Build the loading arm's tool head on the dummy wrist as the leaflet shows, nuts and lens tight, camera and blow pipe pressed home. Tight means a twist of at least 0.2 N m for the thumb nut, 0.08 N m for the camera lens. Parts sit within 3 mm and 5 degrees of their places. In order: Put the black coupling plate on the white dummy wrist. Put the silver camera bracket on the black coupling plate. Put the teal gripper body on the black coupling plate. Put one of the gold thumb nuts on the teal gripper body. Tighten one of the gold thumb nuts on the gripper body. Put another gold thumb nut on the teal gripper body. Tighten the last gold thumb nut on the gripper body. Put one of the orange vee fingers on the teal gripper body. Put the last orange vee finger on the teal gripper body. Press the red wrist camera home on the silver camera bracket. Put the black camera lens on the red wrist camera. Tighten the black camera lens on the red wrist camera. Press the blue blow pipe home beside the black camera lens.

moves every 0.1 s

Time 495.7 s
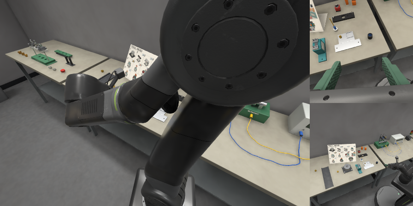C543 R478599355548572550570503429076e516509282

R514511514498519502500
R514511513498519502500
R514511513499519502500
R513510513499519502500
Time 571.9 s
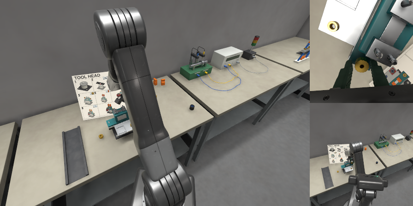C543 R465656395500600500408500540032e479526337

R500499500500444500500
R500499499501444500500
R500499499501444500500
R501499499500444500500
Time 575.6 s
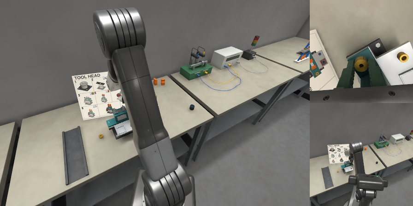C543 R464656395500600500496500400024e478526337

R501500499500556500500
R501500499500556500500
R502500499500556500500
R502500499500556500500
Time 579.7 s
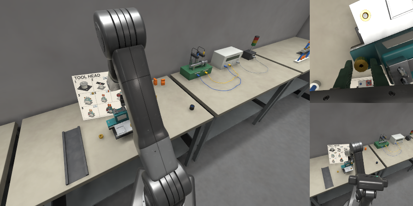C543 R464656395500600500405500469032e479526337

R501499499500444500500
R500499499500444500500
R500499499500443500500
R501500499501443500500
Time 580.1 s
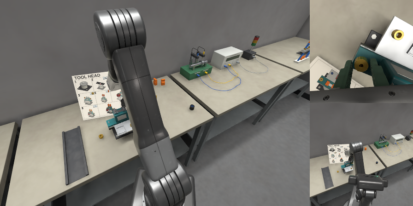C543 R464656395500600499459499409032e479526337

R501499499501444500500
R500499499500444500500
R500499498500444500500
R501500498500444500500
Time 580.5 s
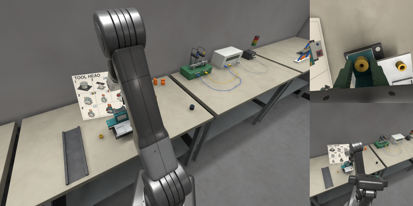C543 R464656395500600500539500408032e478526337

R501499499501444500500
R501499499501444500500
R501499498500444500500
R501499498500444500500
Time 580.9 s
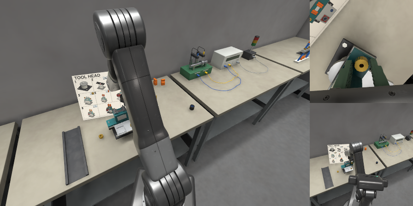C543 R464656395500600500594500467032e478526337

R501499499500444500500
R501499499500447500500
R501500499500466500500
hold
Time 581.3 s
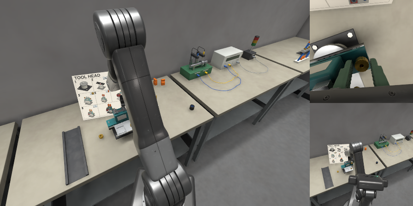C543 R464656395500600500596500527032e478526337

hold
R501499499500500500468
hold
hold
hold
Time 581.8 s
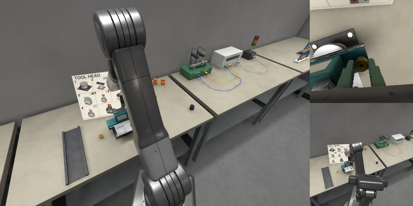C543 R464656395500600500596500528025e478526337

R500499499501504500500
R500499499501523500500
R500499499500544501500
R500499499500555501500
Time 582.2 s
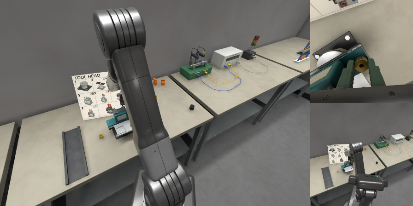C543 R464656395500600500600500495025e478526337

R500499499500556500500
R500499500500556500500
R500499500500556500500
R501499500500556500500
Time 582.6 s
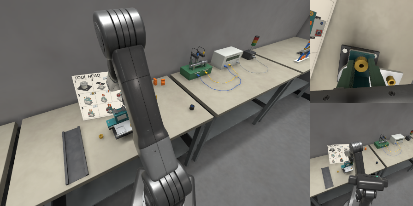C543 R464656395500600500564500423025e478526337

R501499500500556500500
R501499500500557500500
R501499500500557500500
R501499499500556500500
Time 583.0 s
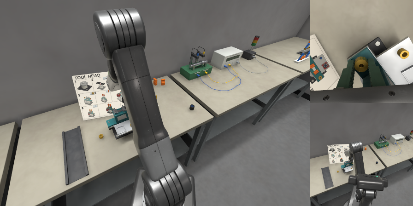C543 R464656395500600500485500401025e478527337

R501499499500556500500
R501499499500556500500
R502499499500556500500
R502499499500556500500
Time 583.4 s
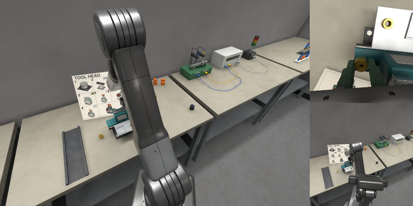C543 R464656395500600500417500444025e478527337

R502499499500557500500
R502499499500557500500
R501499498500556500500
R501499498500556500500
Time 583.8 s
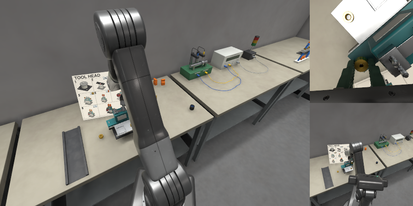C543 R465656395500600500403500524025e479527337

R501500498500556500500
R501499498500556500500
R501499498500557500500
R501499498500557500500
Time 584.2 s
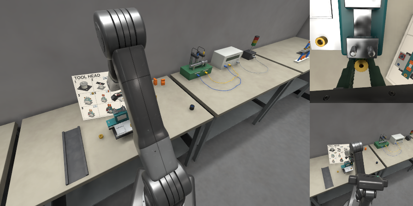C543 R465656395500600500452500588025e479526337

R501499498500556500500
R500499498500556500500
R500500498500556500500
R500499498500556500500
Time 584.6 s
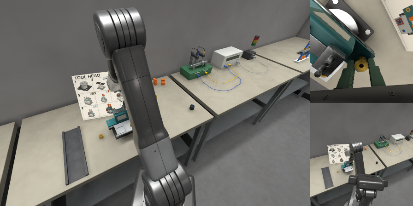C543 R464656395500600500532500595025e478526337

R500499498500553500500
R500499499500533500500
R500499499500512500500
hold
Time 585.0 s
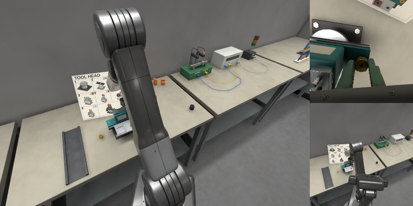C543 R464656395500600500574500567025e478526337

hold
R500499499500500500510
R500499499500500500507
hold
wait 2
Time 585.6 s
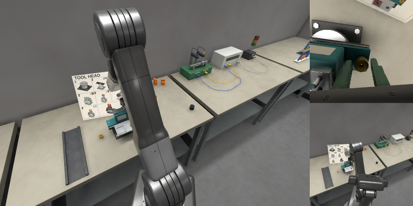C543 R464656395500600500574500567031e478526337

hold
R501499499500496501500
R501499499500477501500
R502499499501456500500
